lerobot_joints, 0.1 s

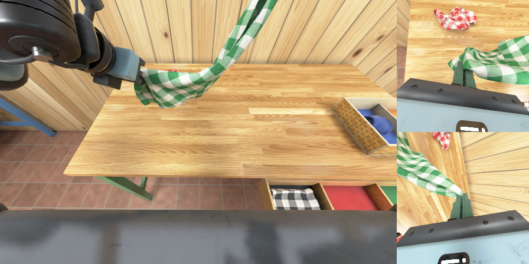R joints 145 32 -66 98 -106 102 -30, 563 -153 1242, 72 2 -70, 70 1 72, 2. L joints 139 47 -88 126 -108 82 66, 520 162 1038, 62 -9 -78, -23 -97 -7, 3. Torso joints 356. Base. Head 0 55. Camera 204 0 1246, 57 0 -82, 0 -100 0
{"right_j1.pos": 144.8, "right_j2.pos": 32.1, "right_j3.pos": -66.4, "right_j4.pos": 98.4, "right_j5.pos": -106.2, "right_j6.pos": 102.4, "right_j7.pos": -30.0, "right_grip.pos": 2, "left_j1.pos": 138.8, "left_j2.pos": 47.4, "left_j3.pos": -88.4, "left_j4.pos": 126.2, "left_j5.pos": -108.3, "left_j6.pos": 82.0, "left_j7.pos": 65.9, "left_grip.pos": 3, "t1.pos": 356.0, "forward.pos": 0.0, "left.pos": 0.0, "turn_left.pos": 0.0, "pan.pos": 0.1, "tilt.pos": 55.0}

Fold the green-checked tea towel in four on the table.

{"right_j1.pos": 145.2, "right_j2.pos": 34.2, "right_j3.pos": -68.9, "right_j4.pos": 101.1, "right_j5.pos": -101.4, "right_j6.pos": 102.3, "right_j7.pos": -27.8, "right_grip.pos": 0, "left_j1.pos": 141.8, "left_j2.pos": 51.0, "left_j3.pos": -86.1, "left_j4.pos": 125.5, "left_j5.pos": -102.5, "left_j6.pos": 83.6, "left_j7.pos": 60.3, "left_grip.pos": 5, "t1.pos": 352.4, "forward.pos": 0.0, "left.pos": 0.0, "turn_left.pos": 0.0, "pan.pos": 0.1, "tilt.pos": 55.0}
